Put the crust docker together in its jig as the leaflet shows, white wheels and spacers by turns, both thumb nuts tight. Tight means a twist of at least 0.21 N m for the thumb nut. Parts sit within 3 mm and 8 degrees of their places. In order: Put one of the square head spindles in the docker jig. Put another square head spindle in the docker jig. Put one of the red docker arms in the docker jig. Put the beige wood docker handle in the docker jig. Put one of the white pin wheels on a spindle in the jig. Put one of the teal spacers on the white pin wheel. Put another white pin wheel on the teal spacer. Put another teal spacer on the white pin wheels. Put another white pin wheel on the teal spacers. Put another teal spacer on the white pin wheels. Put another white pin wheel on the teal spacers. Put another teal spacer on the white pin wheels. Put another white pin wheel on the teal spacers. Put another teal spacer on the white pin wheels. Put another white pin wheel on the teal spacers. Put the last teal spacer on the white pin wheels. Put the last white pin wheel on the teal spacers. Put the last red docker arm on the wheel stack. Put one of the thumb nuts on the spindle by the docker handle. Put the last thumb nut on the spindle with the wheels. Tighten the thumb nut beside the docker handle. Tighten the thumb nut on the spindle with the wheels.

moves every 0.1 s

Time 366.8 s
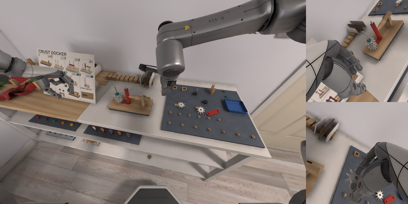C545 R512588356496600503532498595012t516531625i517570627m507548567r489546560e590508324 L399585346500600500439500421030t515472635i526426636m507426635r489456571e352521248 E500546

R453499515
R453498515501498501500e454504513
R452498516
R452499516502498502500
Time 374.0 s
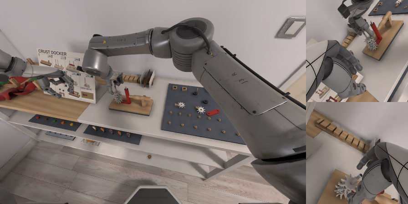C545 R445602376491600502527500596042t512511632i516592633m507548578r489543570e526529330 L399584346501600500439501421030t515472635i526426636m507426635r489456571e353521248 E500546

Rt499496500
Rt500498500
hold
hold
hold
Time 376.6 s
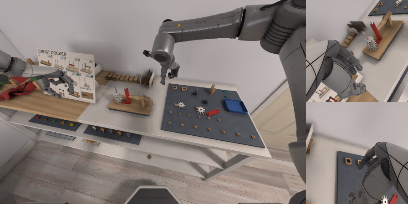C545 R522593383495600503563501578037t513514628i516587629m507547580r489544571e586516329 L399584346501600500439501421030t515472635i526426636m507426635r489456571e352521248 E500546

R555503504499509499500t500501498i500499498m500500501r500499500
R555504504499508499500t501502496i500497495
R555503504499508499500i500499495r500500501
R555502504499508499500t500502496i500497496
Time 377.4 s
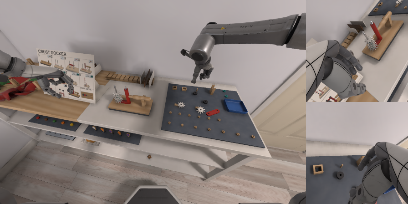C545 R567596388497600502580502560029t514519623i517580624m507547581r489544572e612519317 L398584346501600500439501421030t515472635i526426636m507426635r489456571e352521248 E500546

R555503504500509499500t500504500e518503487
R555503504500509499500i500497500
R554503504500508499500
R555504503500508499500i500497500
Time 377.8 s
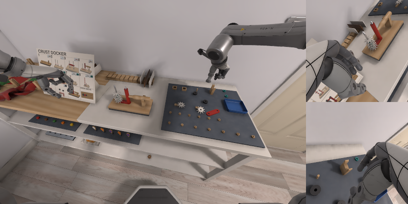C545 R590597390498600501587501550024t515522623i517577624m507547581r489544572e621521311 L398584346501600500439501421030t515472635i526426636m507426635r489456571e352521248 E500546

R555504503500509499500t500504500
R554504504500509499500t500503499i500497499m500500499r500500499
R552509504500510498500t500501500i500499500r500500499
R548516503500510498500t500501500r500499500
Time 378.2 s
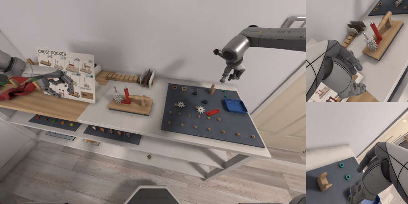C545 R612600393499600500593501538020t516525622i517574623m507547580r489544571e626524307 L398584346501600500439501421030t515472635i526426636m507426635r489456571e352521248 E500546

R540527502500507499500t500503499i500497499r500500499
R531536501t500502500i500499500m500500501r500500501
R519541500
R508539499i500501501r500500501e496517509
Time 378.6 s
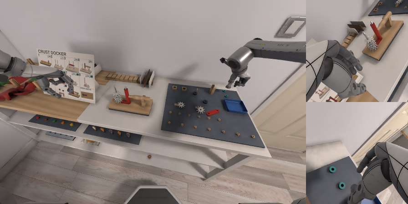C545 R626614394500600500595500532017t516527622i517573623m507547580r489543571e628532307 L398584346500600500439500421030t515472635i526426636m507426635r489456571e352521248 E500546

R501533499
R499525499
R499518499
R499511499
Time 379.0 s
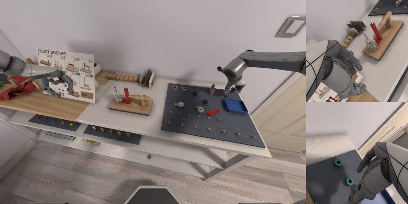C545 R626625394500600500595500532018t516527622i518574624m507547581r489543572e627536310 L398584346500600500439500421030t515472635i526426636m507426635r489456571e352521248 E500546

R500505499
hold
hold
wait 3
R499499499
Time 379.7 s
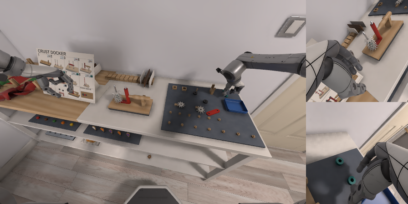C545 R626627394500600500595500532018t516527622i518574624m507547581r489543572e626537310 L398584346500600500439500421030t515472635i526426636m507426635r489456571e352521248 E500546

hold
hold
hold
R500500500
R500501500
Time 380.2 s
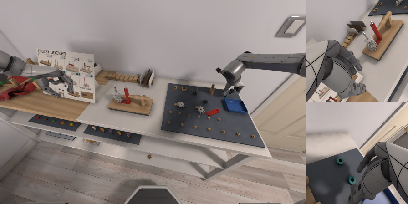C545 R626627394500600500595500532018t516527622i518574624m507547581r489543572e626537310 L398584346500600500439500421030t515472635i526426636m507426635r489456571e352521248 E500546

R500503499
R501504499
R501505499
R500505499
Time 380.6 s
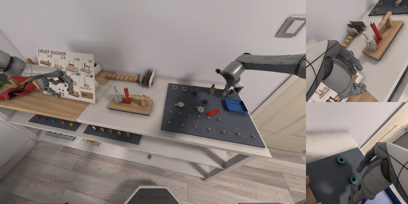C545 R626629394500600500595500532018t516527622i518574624m507547581r489543572e626538311 L398584346500600500439500421030t515472635i526426636m507426635r489456571e352521248 E500546

R500505499
R501505500
R501504500
R500504500
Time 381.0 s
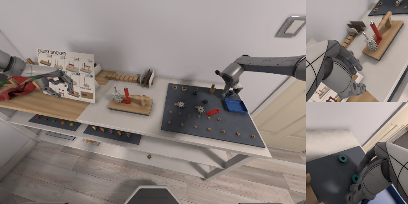C545 R626631394500600500595500532018t516527622i518574624m507547581r489543572e626539312 L398584346500600500439500421030t515472635i526426636m507426635r489456571e352521248 E500546

R500502499
R500501499
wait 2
Rt500502500i500499500
Rt501505500i500495500
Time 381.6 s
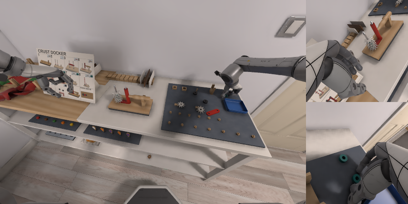C545 R626632394500600500595499532017t516527622i518574623m507547581r489543572e625540312 L398584346501600500439500421030t515472635i526426636m507426635r489456571e352521248 E500546

Rt501505500
Rt501505500
Rt501505500i501496501
Rt501505500i501496501
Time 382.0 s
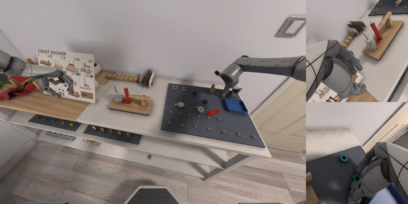C545 R626632394500600500595500532009t517533622i518569623m507547581r489543572e625540312 L398584346500600500439500421030t515472635i526426636m507426635r489456571e352521248 E500546

Rt501505500i501496501
Rt500501500i500499500
Rt500504498i500497498m500500498r500500498
Rt500506498i500494497m500500496r500500497
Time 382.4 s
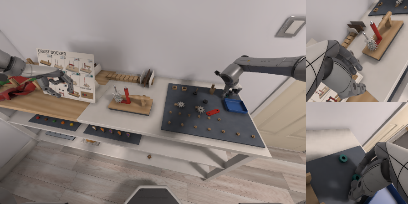C545 R626632394500600501595499532006t517535623i519567624m507547580r489543571e625540312 L398584346501600500439500421030t515472635i526426636m507426635r489456571e352521248 E500546

Rr500500497
Rt500506498m500500497r500500497
Rt500505498m500500497r500500497
Rt500505498m500500497r500500497
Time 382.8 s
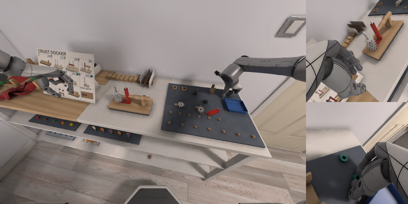C545 R626632394500600500595500532005t517536622i518567623m507547576r489543567e625540312 L398584346500600500439500421030t515472635i526426636m507426635r489456571e352521248 E500546

Rt500505499m500500497r500500497
R501499499t500505499m500500497r500501497
hold
R501498499t500504499i501496499m500500497r500501497
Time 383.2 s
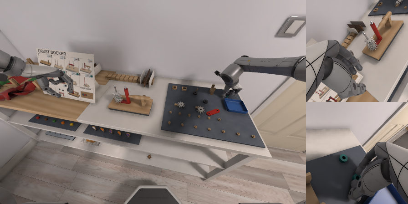C545 R626632394500600500595500532005t517536622i518566623m507547572r489544563e625540312 L398584346500600500439500421030t515472635i526426636m507426635r489456571e352521248 E500546

Rt500503499i500498499m500501498r500501498
R500497499t500502499m500501500r500501500
Rt500502499m500500502r500500502
R500497499t500502499r500500503
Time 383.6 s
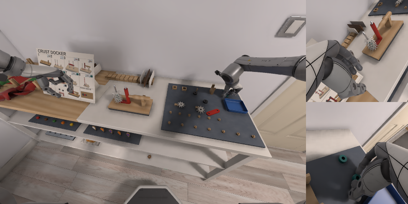C545 R626631394500600500595500532006t517535622i518567623m507548571r489545563e626539311 L398584346500600500439500421030t515472635i526426636m507426635r489456571e352521248 E500546

R500497499
R500497499
R500497499
R500496499
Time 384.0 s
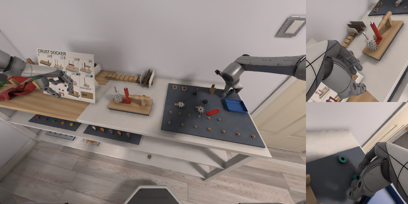C545 R626630394500600500595500532006t517535622i518567623m507548572r489545565e626539311 L398584346500600500439500421030t515472635i526426636m507426635r489456571e352521248 E500546

R500495499
R500494499
R500494499
R501495499
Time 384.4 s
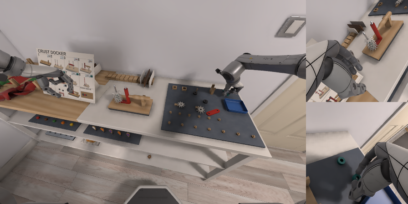C545 R626628394500600500595500532006t517535622i518567623m507548572r489545565e626538311 L398584346500600500439500421030t515472635i526426636m507426635r489456571e352521248 E500546

hold
hold
R500499499t500503500m500500501
hold
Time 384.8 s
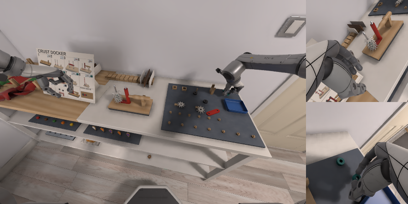C545 R626628394500600500595500532006t517535622i518567623m507548572r489545565e626538311 L398584346500600500439500421030t515472635i526426636m507426635r489456571e352521248 E500546

hold
hold
hold
hold
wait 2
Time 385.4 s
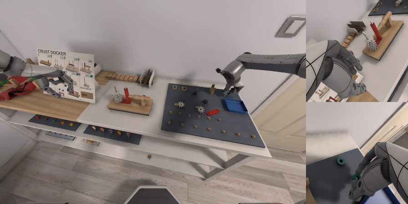C545 R626628394500600500595500532006t517535623i518567623m507548573r489545565e626538311 L398584346500600500439500421030t515472635i526426636m507426635r489456571e352521248 E500546

Rt499503499i500497500
hold
hold
Rt499503499
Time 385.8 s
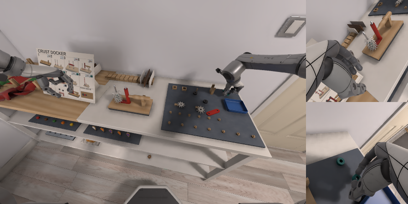C545 R626628394500600500595500532006t517535623i518567624m507548573r489545565e626538311 L398584346500600500439500421030t515472635i526426636m507426635r489456571e352521248 E500546

Rt499503499
Rt499503499
Rt499503499
Rt499503499
Rt499503499
Rt499503499
Rt499503499
Rt499503499
Rt499503499
Rt499503499
Rt499503499
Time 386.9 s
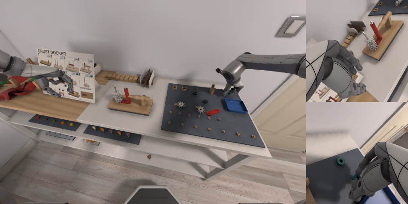C545 R626628394500600500595500532006t517535622i518567624m507548573r489545565e626538311 L398584346500600500439500421030t515472635i526426636m507426635r489456571e352521248 E500546

Rt499503499
Rt499503499
Rt499503499
Rt499503499
Rt499503499
Rt499503499i501497498
Rt499503499
Rt499503499
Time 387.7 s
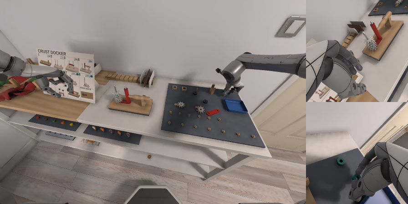C545 R626628394500600500595500532006t517535622i519567623m507548573r489545565e626538311 L398584346500600500439500421030t515472635i526426636m507426635r489456571e352521248 E500546

Rt498503499i500497499
Rt499503499
Rt499503499
Rt499503499
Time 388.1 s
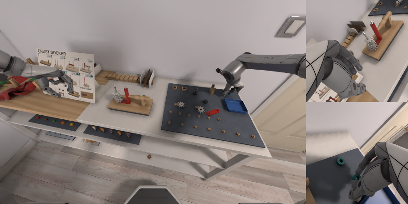C545 R626628394500600500595500532006t517535622i518567623m507548573r489545565e626538311 L398584346500600500439500421030t515472635i526426636m507426635r489456571e352521248 E500546

Rt499503499
Rt499503499
Rt499503499
Rt499503499
Rt499503499
Rt499503499
Rt499503499
Rt499503499
Rt499503499
Rt499503499
Rt499503499
Rt499503499
Rt499503499
Rt499503499
Rt499503499
Rt499503499
Rt499503499
R500498499t499503499
R499496499t499503499
R498492499t499503499
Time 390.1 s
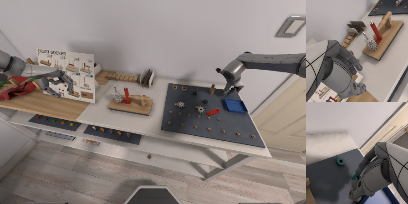C545 R626627394500600500595500532006t517535622i518567623m507548573r489545565e626537311 L398584346500600500439500421030t515472635i526426636m507426635r489456571e352521248 E500546

R497487499t499503499
R496481498t499503499
R495475498t499503499
R493470498t499503499
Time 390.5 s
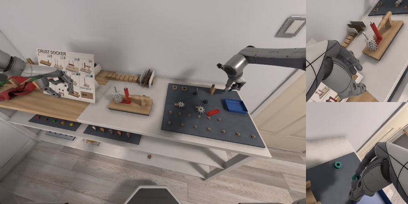C545 R624618394500600501595500532006t517535622i518567623m507548573r489545565e626534309 L398584346500600500439500421030t515472635i526426636m507426635r489456571e352521248 E500546

R489464498t499503499
R487460498t499503499
R481457497t499503499
R474457497t499504499i501496499
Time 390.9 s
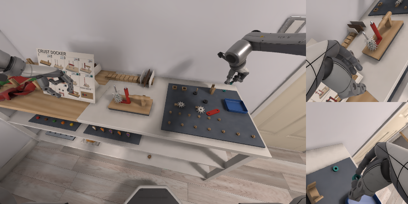C545 R617602393500600501595500532006t517535622i518567623m507548573r489545565e626526307 L398584346500600500439500421030t515472635i526426636m507426635r489456571e352521248 E500546

R467462496t499504499m500500499r500500499
R461469496499499500500t499505498i501495498m500500498r500500498
R456477496499494501500t499506498m500500497e486485509
R454483496499488501500t499506498i501495498m500500497r500501498
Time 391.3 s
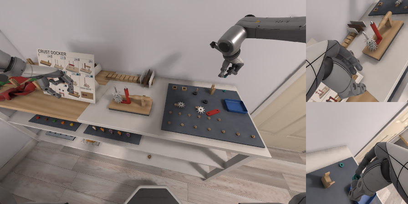C545 R601591392500600500593500538005t517536622i519566623m507548571r489545563e622520309 L398584346501600500439500421030t515472635i526426636m507426635r489456571e352521248 E500546

R452490495499487501500t499506498m500501497r500501498
R451495495499488501500t499504499i501496499m500501499
R450498495499490501500t499503499i500497499m500500501r500499500
R448498495499490501500m500499503r500499502
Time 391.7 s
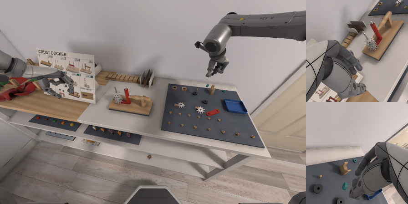C545 R580589390499600499585501553001t518539621i519563622m507548570r489546562e616517313 L398585346500600500439500421030t515472635i526426636m507426635r489456571e352521248 E500546

R448498494500491501500t500502500i500499500r500499503
R449499494500491501500t500499501i500501502m499499510r500498509
R450499494499491501500t500503501i500498502
R450499495499491501500t501503501i500497501r500499506e473498515
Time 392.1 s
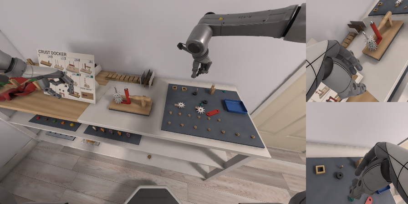C545 R558589387499600498577502563000t518540622i519563624m506546579r489543570e607516319 L398585346500600500439500421030t515472635i526426636m507426635r489456571e352521248 E500546

R450499495500491501500t501505500i500495500
R450499495500491501500t501505500i500494499
R450499494500491502500t501504500i501494500
R449499494500491502500t500502499i500497498
